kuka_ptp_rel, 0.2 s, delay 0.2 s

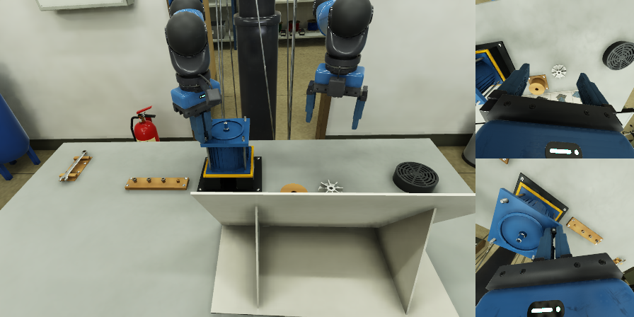R joints -11 12 89 0 -102 148, 504 -132 163, 0 0 -100, 69 -73 0, 10. L joints -7 5 101 0 -105 -13, 460 171 169, 0 0 -100, 34 94 0, 94. Torso joints 840. Camera 1042 -4 525, -78 -7 -63, -5 100 -6

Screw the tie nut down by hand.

R: PTP_REL {A1 0.05, A2 0.14, A3 -0.27, A4 0.37, A5 0.01, A6 0.34}
R: GRIP(20.5)
L: PTP_REL {A1 0.05, A2 -0.04, A3 0.06, A4 0.02, A5 0.00, A6 -0.04}
